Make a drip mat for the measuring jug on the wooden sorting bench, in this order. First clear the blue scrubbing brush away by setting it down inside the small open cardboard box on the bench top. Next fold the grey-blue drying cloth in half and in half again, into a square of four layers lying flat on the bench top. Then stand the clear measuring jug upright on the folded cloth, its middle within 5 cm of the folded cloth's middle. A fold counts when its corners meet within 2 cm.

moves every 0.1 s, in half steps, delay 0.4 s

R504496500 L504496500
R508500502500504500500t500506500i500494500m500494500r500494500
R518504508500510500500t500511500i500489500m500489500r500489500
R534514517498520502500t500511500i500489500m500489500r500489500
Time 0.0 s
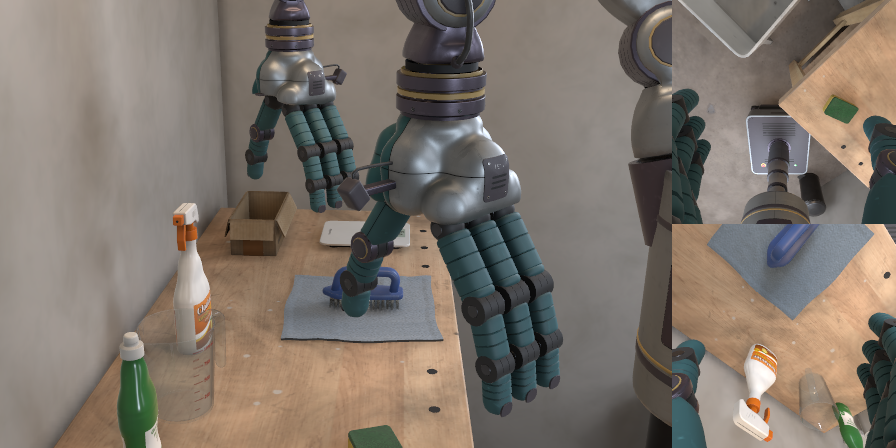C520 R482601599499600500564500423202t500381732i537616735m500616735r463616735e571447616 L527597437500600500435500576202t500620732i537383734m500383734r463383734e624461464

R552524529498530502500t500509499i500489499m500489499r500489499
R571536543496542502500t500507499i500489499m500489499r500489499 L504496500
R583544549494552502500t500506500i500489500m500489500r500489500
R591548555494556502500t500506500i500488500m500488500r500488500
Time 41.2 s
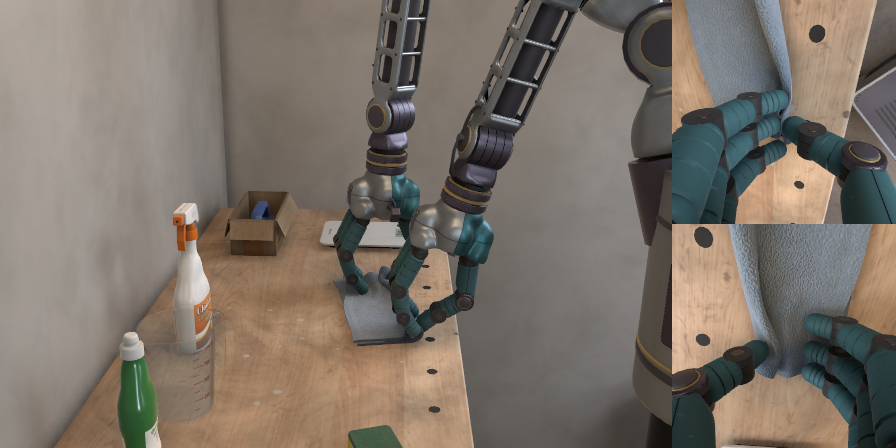C520 R523668644493600500401493486044t500465731i537537734m500537734r463537734e553473633 L540665587471596505596529496001t500512729i537492732m500483736r463492732e610482559

R492496500t500497500i500502500m500502500r500502500
R492498498498498502500t500496500i500501500m500501500r500501500
R494498496498496500500t500490500i500507500m500507500r500507500
R496498498500496500500t500495501i500502501m500502501r500502501
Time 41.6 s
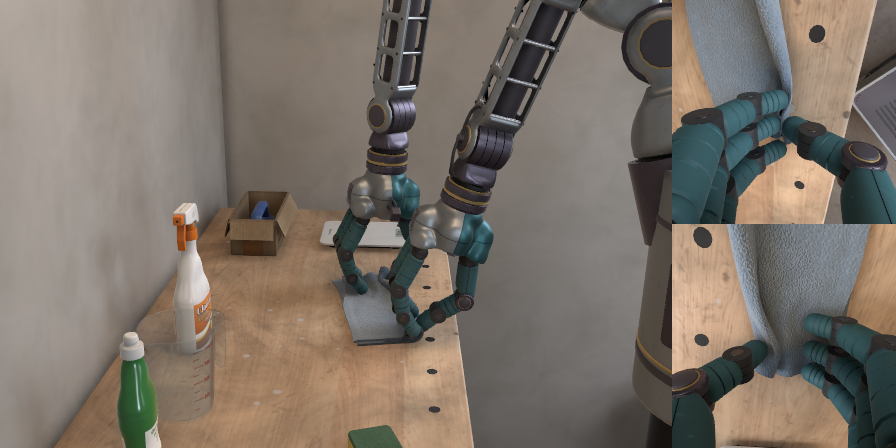C520 R522668644491600499401491485045t500464731i537537734m500537734r463537734e555472635 L540665588471596505596529496001t500512729i537492732m500483736r463492732e610482559

R496498498t500490501i500507501m500507501r500508501
R496498498500498500500t500493501i500502500m500502500r500504501
R496498498500496500500t500487501i500509500m500509500r500511500
R496498496t500484501i500512500m500512500r500513500
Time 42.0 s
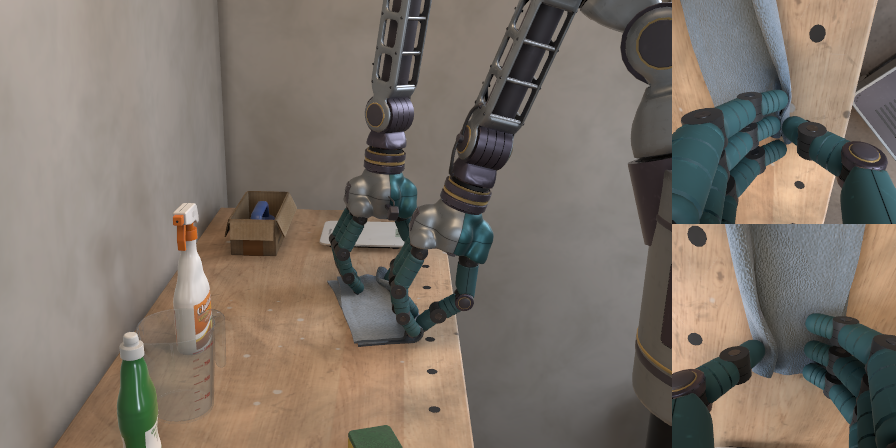C520 R520668644491600498402491483055t500458731i537541734m500541734r463541734e554473635 L540665588471596505596529496001t500512729i537492732m500483736r463492732e610482559

R498498496500498500500t500484500i500509500m500513500r500513500
Rt500487500i500504500m500507500r500510500
Rm500501500r500501500
Rt500502500i500498500m500497500r500498500
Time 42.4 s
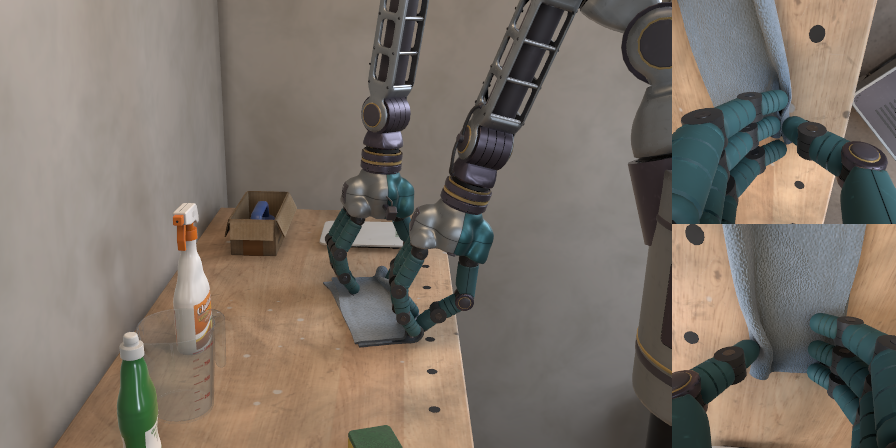C520 R519668643492600498402492481071t500449732i537548735m500548735r463550735e554473634 L540665588471596505596529496001t500512729i537492732m500483736r463492732e610482559

Rt500511499i500496499m500495499r500494499
Rt500517498i500494499m500493499r500492499
Ri500494499
Rt500510499i500494500m500494500r500494500
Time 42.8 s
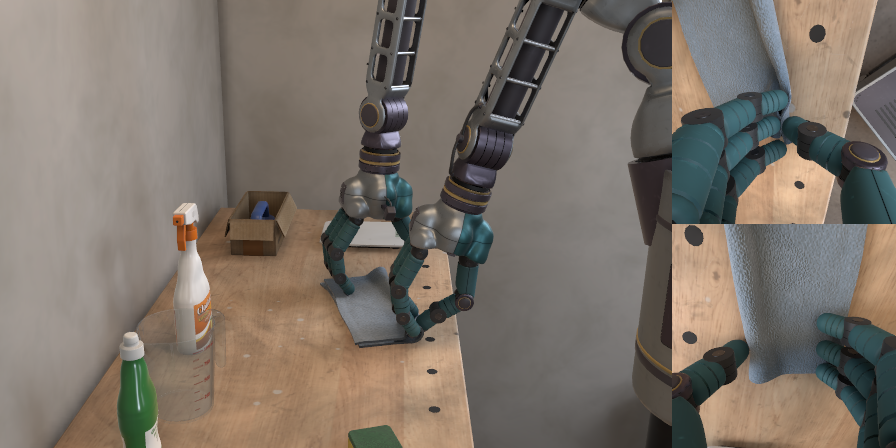C520 R519668643492600498402492481087t500439732i537552735m500554735r463556735e553473633 L540665588471596505596529496001t500512729i537492732m500483736r463492732e610482559

Ri500495500m500495500r500495500
Rt500501501
Rt500501501i500497500m500497500r500497500
Rt500499501
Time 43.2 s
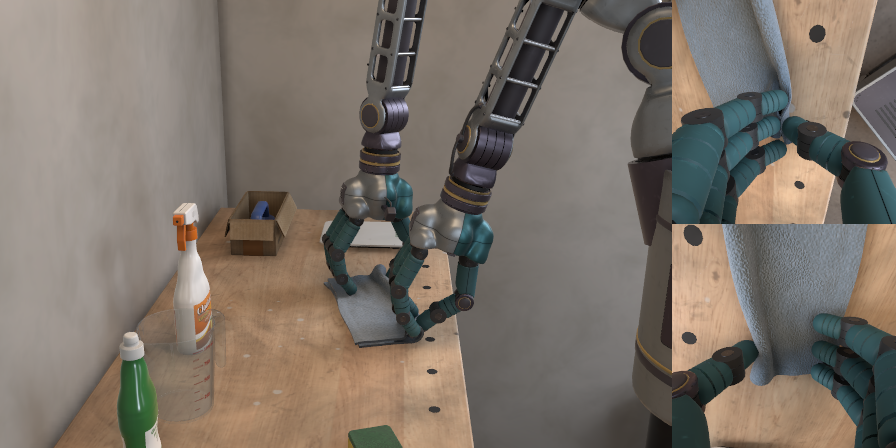C520 R519668643492600498402492481065t500455730i537546734m500548734r463549734e553473634 L540665588471596505596529496001t500512729i537492732m500483736r463492732e610482559

hold
Lt500493498
R504494500t500498501i500501501m500501501r500500501 L508496500t500501500i500493501m500502498r500493501
R504488500t500494501i500505501m500505501r500503501 L514496500t500516502i500480502m500489499r500480502
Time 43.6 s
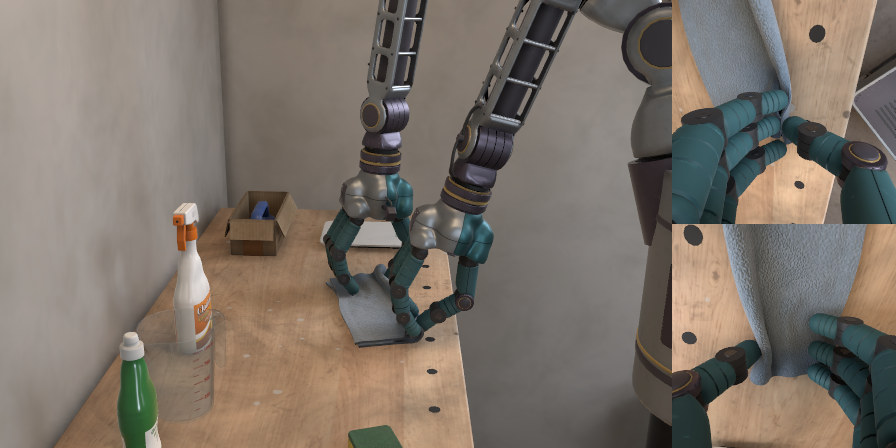C520 R519668643492600498402492481060t500456731i537543734m500544734r463545734e553473634 L540665588471596505596529496001t500512729i537492732m500483736r463492732e610482559

R504482500t500492501i500508501m500507501r500505501 L520494500t500527502i500473502m500481499r500479501
R502478500i500507500m500506500r500505500 L522494500t500526502i500477501m500480500r500478501
R502476500 L522494500i500486501m500487500r500485501
R502474500 L522496498500500500500r500491501
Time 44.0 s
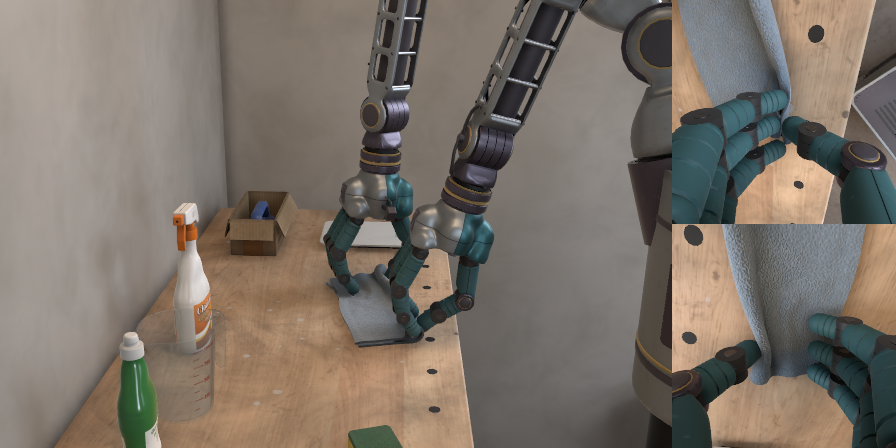C520 R519667643492600498402492481062t500454732i537544735m500544735r463546735e554472634 L541665587471596505596529496005t500515730i537486733m500482735r463485733e611482560

R502472500 L516494500
R502470500t500503500i500497500m500497500r500497500 L512494502t500502500i500498500m500498500r500497500
R502470500t500502500i500499500m500499500r500499500 L508486500t500507500i500492500m500493500r500492500
R500468498500502498500t500506499i500497500m500497500r500497500e500484472 L508474500t500507500m500493500
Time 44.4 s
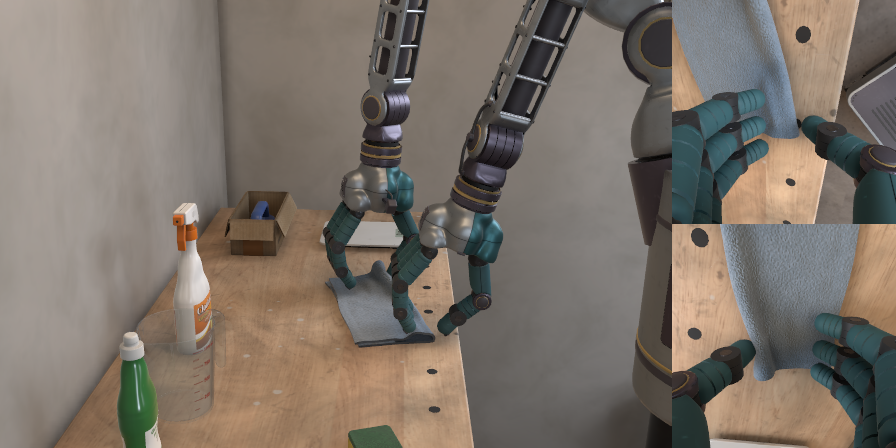C520 R519663643492600498402491481074t500448732i537550735m500550735r463550735e556469632 L545665587471595505595530497049t500540732i537463735m500463735r463463735e615480564

R496462492500514496500t500503500i500496500m500496500r500496500 L510452500
R486456486502528496500t500505499i500497499m500497499r500497499 L512438502500504500500
R476466482502542494500t500501500i500498500m500498500r500498500e475492434 L510438510496514498500
R470484478502552492500t500499500i500499500m500499500r500499500e461510429 L508448516490526496500
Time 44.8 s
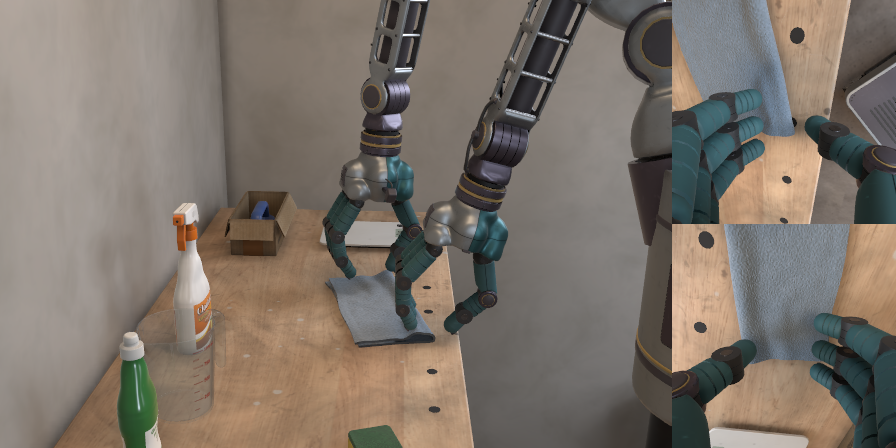C520 R519657643492600498402492481071t500450732i537549735m500549735r463549735e558464629 L546662588470595505595530497059t500545732i537457735m500457735r463457735e616478564

R466494477504556490500e451520421 L500468526486540494500
R464494475504558490500t500499500e453524413 L498486530484550492500
R464492475506558492500e455524411 L498494530484556492500
R466492475506556494500e459530413 L503496532486556492500
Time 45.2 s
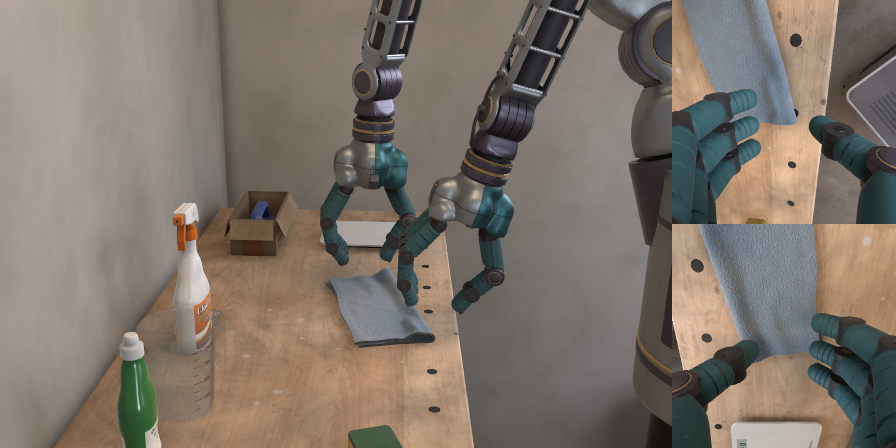C520 R514651640495600499401495510065t500453731i537546734m500546734r463546734e556461616 L549650589471596505595529486064t500547732i537455735m500455735r463455735e618469555

R468490475506556494500 L503494532488556492500
R470492476508556494500 L503494532490556492500
R468494475508556496500 L501496534492556492500e453554453
R470496470508556496500 L497498536492556492500e449568455
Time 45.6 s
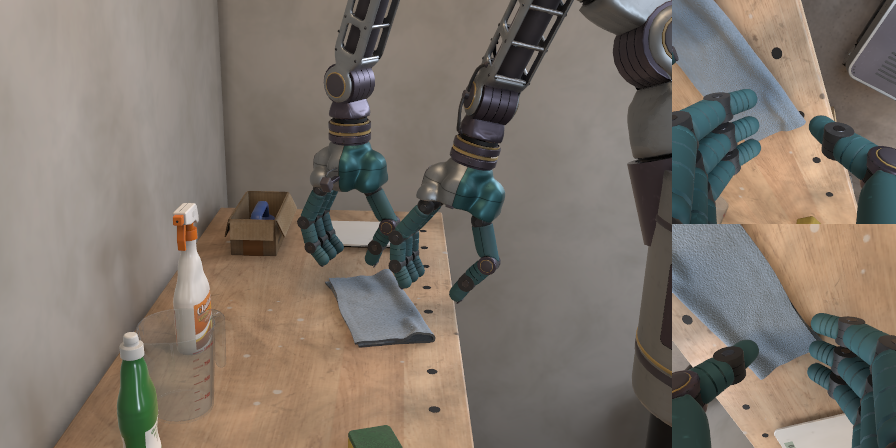C520 R507650635502600502414500551065t500452732i537545734m500545734r463545734e548464599 L548649596478598503583520447064t500548732i537455735m500455735r463455735e608474541

R487504458510556498500 L485506548492556494500e445590465
R509512442510554498500 L471514562494552494500e446610483
R531520433508542500500 L461522569496540498500e458606513
R541520439504528502500 L459524565498526502500
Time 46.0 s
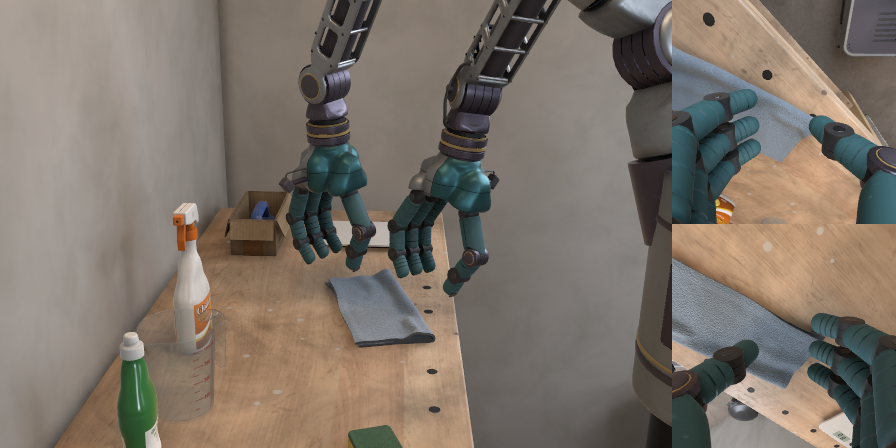C520 R500649629507600505443500582065t500452732i537545734m500545734r463545734e542470582 L548648603485599502554509416064t500548732i537455735m500455735r463455735e599484531

R539516455502516502500 L471520548500514504500
R526508474500510500500 L482512530502508504500
R514502486 L492504512
R504498494 L498500504
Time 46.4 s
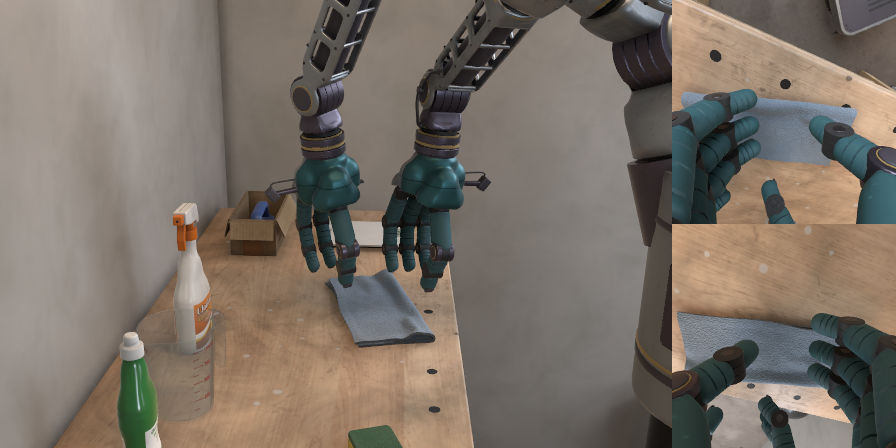C520 R504653617510599507473496596065t500452732i537545734m500545734r463545734e541474567 L540653616490600500526503403064t500548732i537455735m500455735r463455735e591504532

hold
L504496500
R504496502
hold
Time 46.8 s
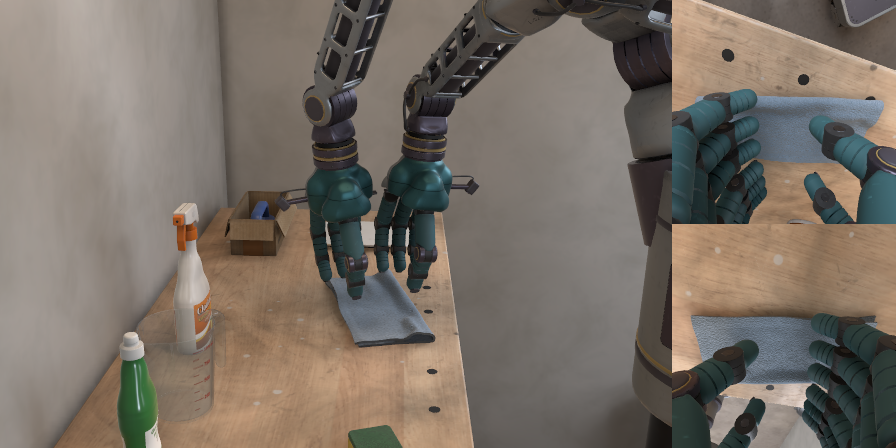C520 R507655613510599507477496597065t500452732i537545734m500545734r463545734e542474564 L537655620490599501522503403064t500548732i537455735m500455735r463455735e590508535

hold
hold
hold
R506502500 L504504496
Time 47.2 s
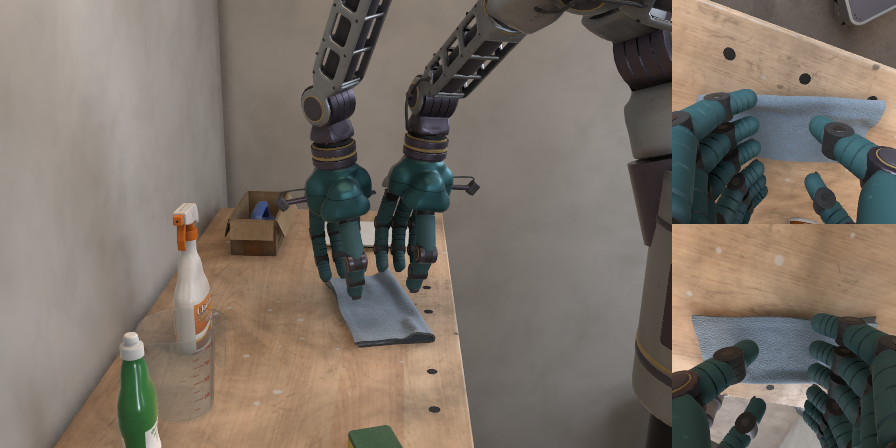C520 R507655613510599506477496597065t500452732i537545734m500545734r463545734e542474565 L537654620489599502522504403064t500548732i537455735m500455735r463455735e590507535

R508512500500502502500 L504512492500502500500
R512526500500504502500 L506526484500504500500
R514534498500506502500 L506536480500506500500
R512534496 L506538482
R508528498 L504530488
R506520498500502502500 L504522494
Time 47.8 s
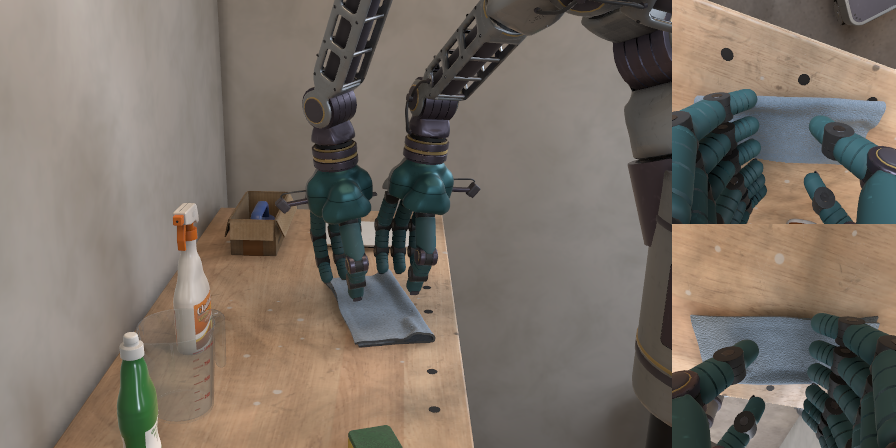C520 R508657613510599506478496597065t500452732i537545734m500545734r463545734e540475566 L537657619489599502521504402064t500548732i537455735m500455735r463455735e590509534

R506514502 L504516498
R504506500 L502506500
hold
hold
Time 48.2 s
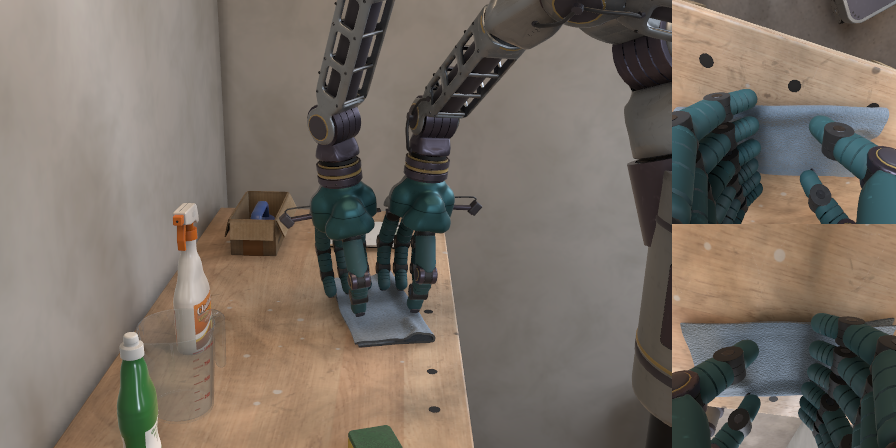C520 R509665613510599506480496598065t500452732i537545734m500545734r463545734e537480567 L538665615489599502519504402064t500548732i537455735m500455735r463455735e589512534

hold
L504498500t500501500
R502498500t500500501 L502500500
R504500500t500502500i500497500m500497500r500497500 L502502500t500497500i500503500m500503500r500503500
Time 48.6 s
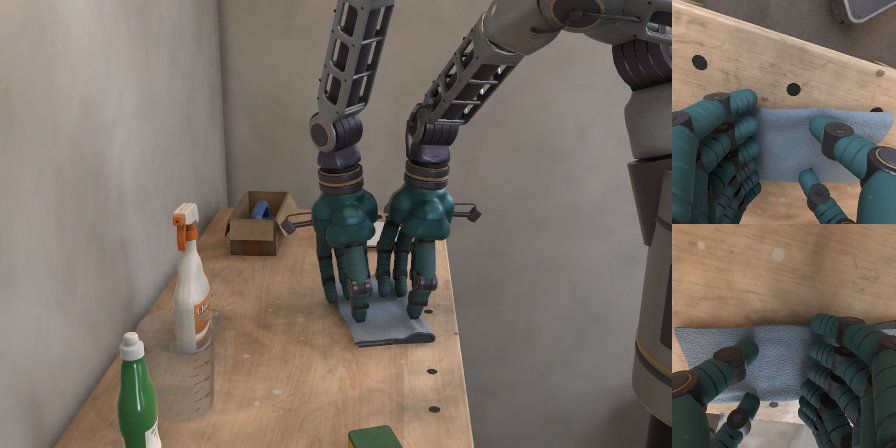C520 R509667613509599506481496598065t500452732i537545734m500545734r463545734e537481568 L538667615489599502519504402064t500548732i537455735m500455735r463455735e589513534

R504502500t500504500i500495500m500495500r500495500 L502502500t500497499i500502499m500502499r500502499
R504502500t500505500 Lt500490498i500505499m500505499r500505499
R502502502t500506499i500498500m500498500r500498500 L504500500t500485496i500508498m500507498r500508498
Rt500512497i500495499m500495499r500495499 L504502500t500484497i500508499m500508499r500508499
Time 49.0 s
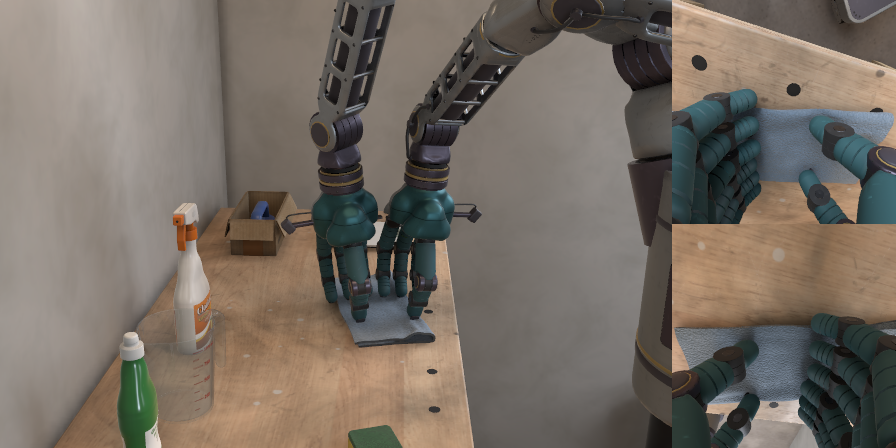C520 R510667613509599506481496598064t500453732i537545734m500545734r463545734e536481568 L538667615489599502519504402064t500548732i537455735m500455735r463455735e588513535

Rt500517496i500492498m500492498r500492498 Lt500487497i500508499m500507499r500507499
Rt500514497 L502500500t500494499m500505500r500505500
R504500498t500507499i500496499m500495499r500496499 Lt500499500i500503500
Rt500501501i500498501m500498501r500498501 L502500500t500502502i500501501m500502501
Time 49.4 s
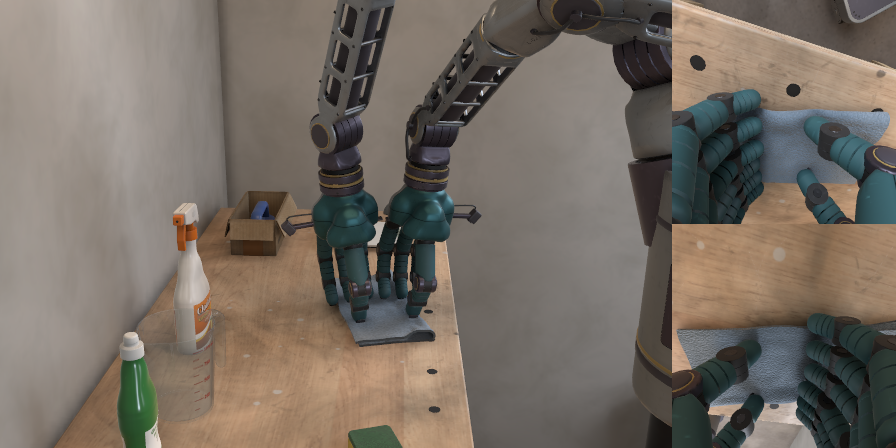C520 R510668613509599506481496598055t500458731i537540734m500541734r463540734e536481569 L538668615489599502519504402045t500535729i537463733m500462733r463463733e588514535

Rt500497502 L502500500t500504502m500501501r500500501
R502500500t500496502i500500501r500500501 L502502500t500504503m500500501
Rt500496502 Lt500504502
hold
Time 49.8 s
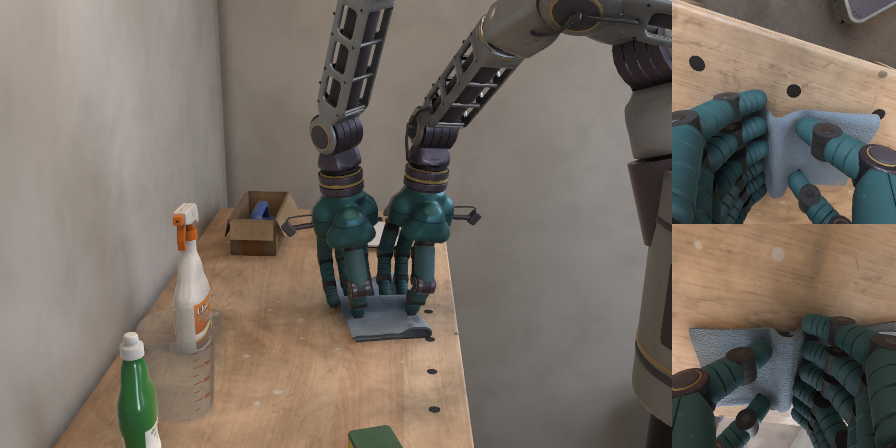C520 R510668613509599506481496598036t500471728i537534733m500534733r463534733e536482569 L537668615489599502519504402035t500530728i537467733m500466733r463467733e588514535

R504502500t500496502 Lt500504502
Rt500496502r500500501
Rt500495502i500501501r500501501 L504504498t500505502i500499501
R504500498t500498502i500499501m500499501r500499501 Lt500502502i500501501m500501501r500501501
Rt500499502i500497501m500497501r500496500 Lt500502501i500500501m500500501r500500501
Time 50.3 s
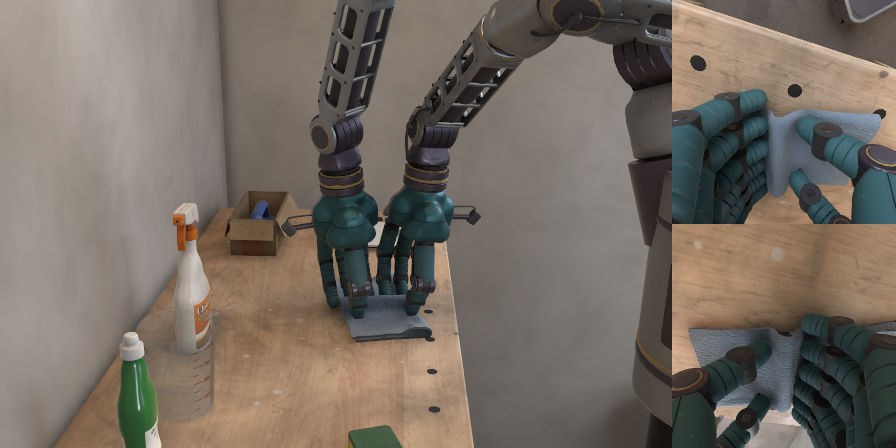C520 R510668613509599506481496598036t500469730i537533734m500533734r463533734e536482569 L537668616489599502519504402036t500531730i537467734m500467734r463467734e588514535

R504502498t500496502i500501500m500502501r500499500 Lt500496500i500504499m500503500r500503500
Rt500502500i500497499m500498499r500497499 L504502498t500489497i500507498m500507498r500507498
Rt500509498i500494498m500494498r500494498 Lt500487497i500508498m500508498r500508498
Rt500513496i500491498m500492498r500492498 L502504500t500489497i500507498m500507498r500507498
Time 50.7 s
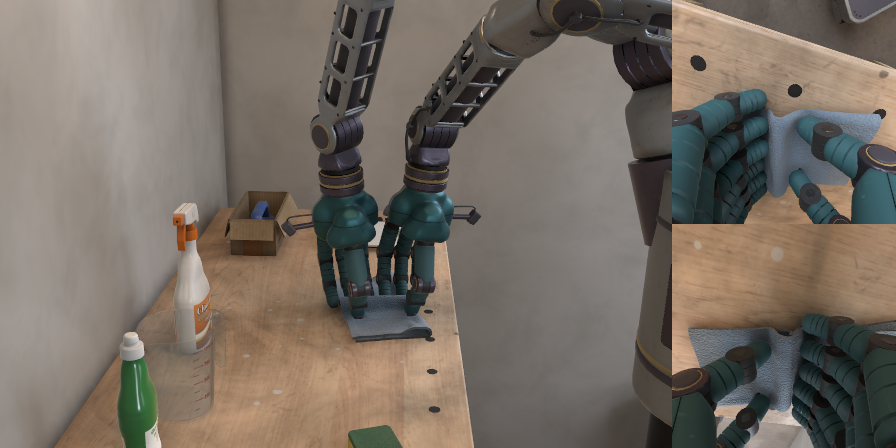C520 R510668613509599506481496598035t500469730i537533735m500533734r463533735e536482569 L537668616489599502519504402035t500531730i537467735m500467734r463467735e588514535

Lt500493498i500505499m500505499r500505499
R502500500t500509497i500494499m500494499r500495499 Lt500494499i500505499m500505499r500505499
Rt500506499i500495499m500495499r500495499
Rm500495500 L504502498t500496500i500503500m500504500r500504500
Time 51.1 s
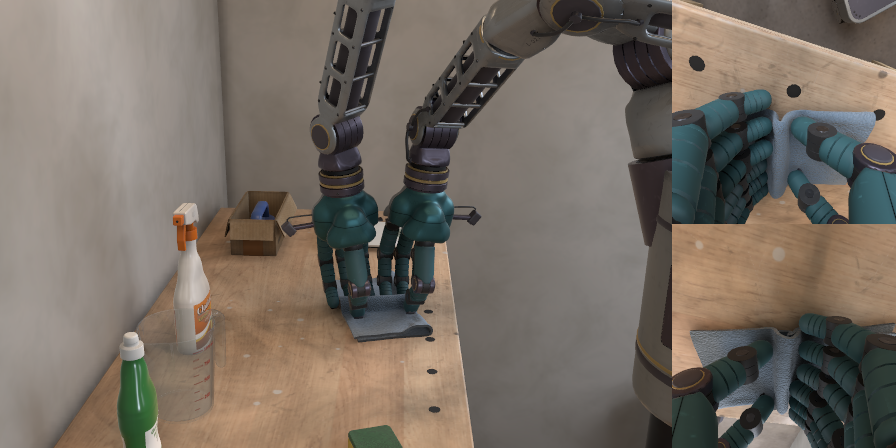C520 R510668613509599506481496598025t500475729i537528733m500528733r463527733e536482569 L537668615489599502519504402018t500520728i537474733m500474733r463474733e588514535

R504500500t500504500i500497500m500496500r500496500 Lt500496500i500503500m500504500r500503500
Ri500497500m500496500r500497500 Lt500497500
Rt500502500 Lt500500501i500501501
R502502498t500499501i500499500m500498500 L504504500t500502502i500499501m500502501r500500501
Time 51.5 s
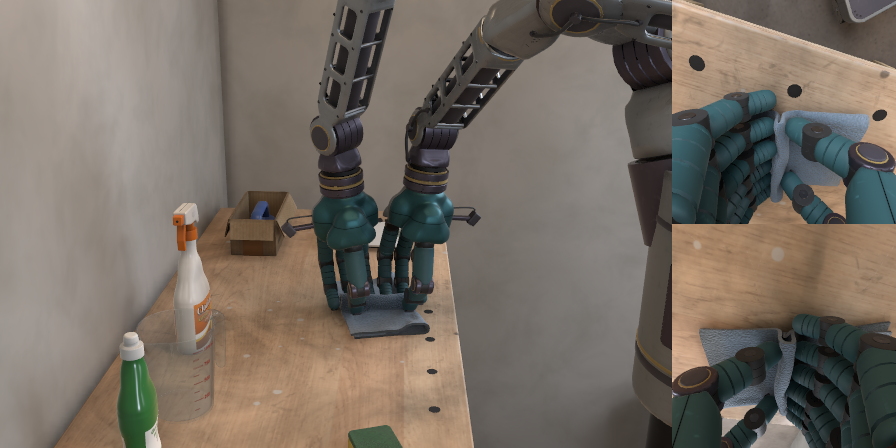C520 R510669613509599506481496598012t500484727i537521732m500523732r463521732e536482569 L537669615489599502519504402010t500516727i537479732m500477732r463479732e588514535

Rt500497502i500501501m500499501r500501501 Lt500504502m500501501r500499501
Rt500495503i500503502m500500501r500502502 Lt500505502i500498501
Rt500497502i500502501r500501501 Lt500503502i500499501
Rt500502500i500499500m500496500r500497500 L504504498500502500500t500498500i500502500m500503500r500503500
R502502498t500507498i500496499m500494499r500494498 Lt500492498i500505499m500506499r500505499
Rt500507498i500495499 Lt500492497m500507498r500506498
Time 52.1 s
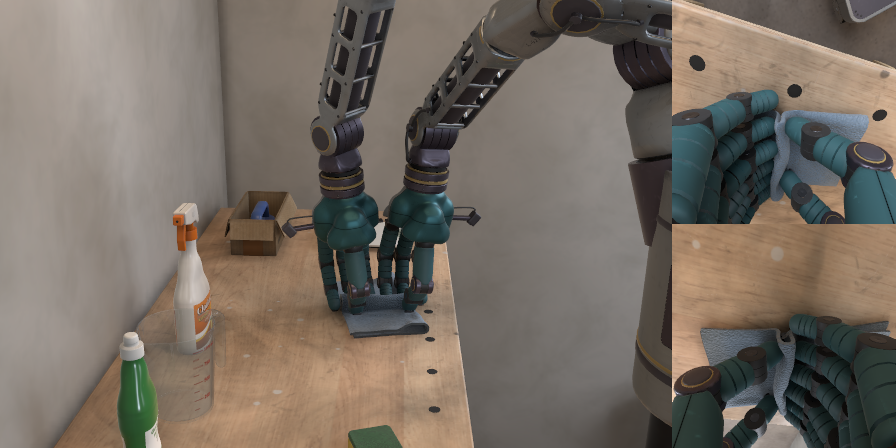C520 R510668613509599506481495598011t500483728i537520733m500522733r463520733e536482569 L537668616489599502519504402010t500517728i537480733m500478733r463479733e588514535

Rt500507498m500493498r500496499 Lt500492497i500505499
Rt500507498i500497499r500497499 Lm500508498r500504499
R502500500i500498500
Ri500498500m500492498r500497499 Lt500493498
Lr500503499
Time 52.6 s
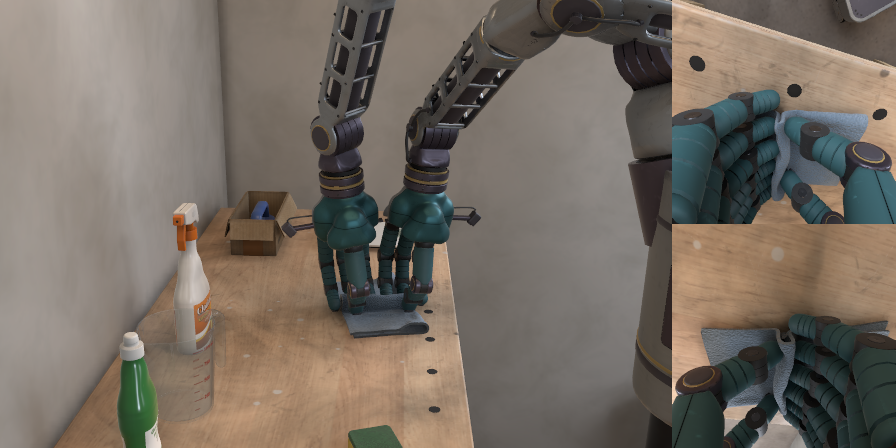C520 R510668613509599506481495598008t500486728i537516732m500521733r463516732e536482569 L537668616489599502519504402007t500515728i537484732m500479733r463483732e588514535

Rt500507497 Lt500492497i500501500
Rr500497499 Lm500509498r500504499
Ri500499500
Rr500497500 Li500501500e492526488
Lt500492497e483548468
Rm500491498 Le481558462
Rt500508497 Le483562460
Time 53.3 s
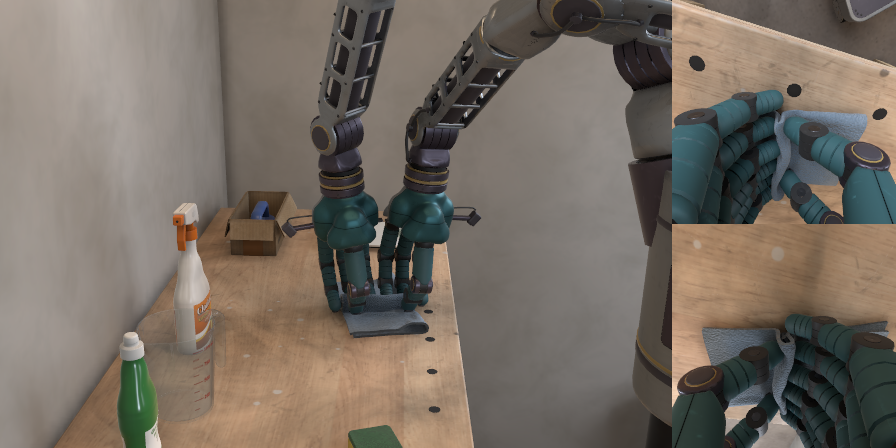C520 R510668613509599506481495598007t500486728i537514732m500521734r463515732e536482569 L537668616489599502518504402007t500514729i537487732m500479734r463485732e588514535

Ri500499499 Li500501500e485564462
Lt500491497e487568462
R504496496i500499500 L504500496e490560470
R504488492r500497499 L506490492m500510498r500504499e496528476
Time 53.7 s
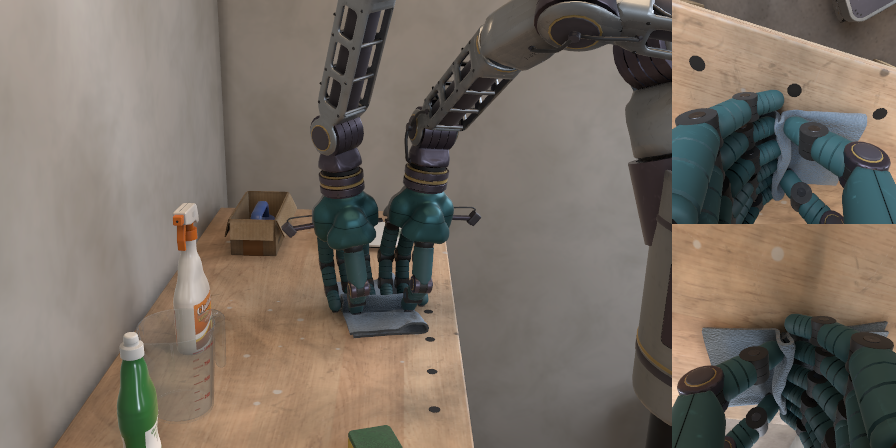C520 R510668613509599506481495598007t500486728i537513732m500521734r463514733e536482569 L537668616489599502518504402006t500514729i537488732m500479734r463485733e585523527

R504470486500504500500 L506472484500502500500i500501500e498498480
R506448478500506500500t500508497i500499500 L510450474500504500500t500491496m500511497r500504499e500476470
R506426470500508500500m500490497 L507426464500506502500r500504499e501458458
R507420464500508498500i500499500 L511420456500508500500t500490496i500501500
